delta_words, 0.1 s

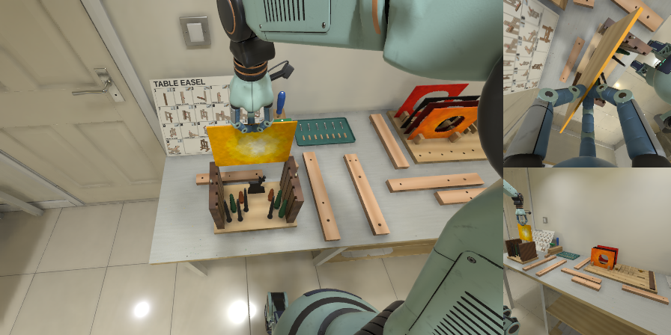R 0 383 367, 1 100 5, 6 5 -100, 0, tips 0 -10 144, 6 5 142, -5 5 143. Base. Camera 742, 0 84 55, 100 0 0

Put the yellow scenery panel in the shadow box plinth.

R down 5 close 1t500513493i487491491m513491491 B500500500
